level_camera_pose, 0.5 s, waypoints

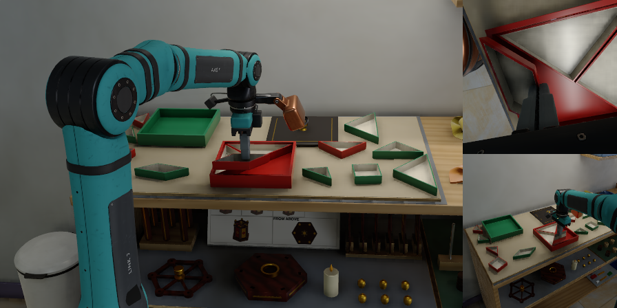R -7 673 1394, 0 100 0, 15 0 99, 2. Camera 1556, -3 43 90, 100 6 0
R498668599500600500515500599002

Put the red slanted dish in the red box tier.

R499670598500600500515500599000
